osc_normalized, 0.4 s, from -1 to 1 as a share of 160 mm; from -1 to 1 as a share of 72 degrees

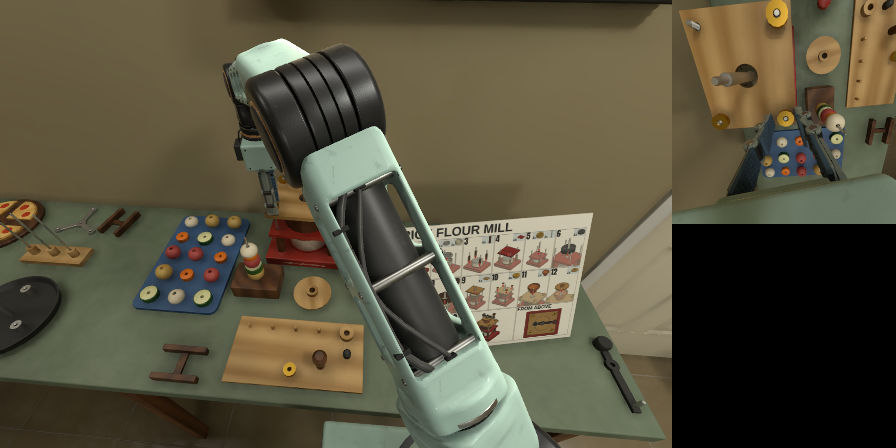R 541 333 214, 1 -1 -100, -99 -15 -1, 36. Base. Head 4 46. Camera 1 141 706, 69 5 -72, 7 -100 0

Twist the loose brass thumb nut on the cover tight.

[0.007, 0.001, -0.003, -0.008, 0.004, 0.704, 0.48, 0.000, 0.000, 0.000, 0.000, 0.000]
